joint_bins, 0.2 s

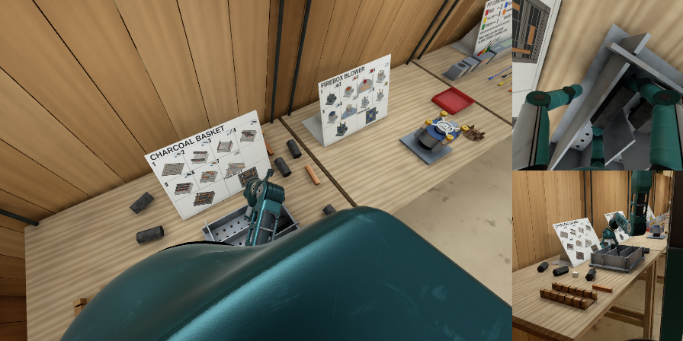R joints 57 0 102 28 -74 135, 313 -265 56, 0 1 -100, -98 22 1, 82, tips 0 -35 152, 49 28 153, -49 28 153. Torso joints 830. Base. Camera 80 -46 850, 38 -35 -86, -67 -74 0

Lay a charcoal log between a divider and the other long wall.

128 128 128 128 128 128 167 128 128 128 148 140 128 108 140 128 128 128 128 128
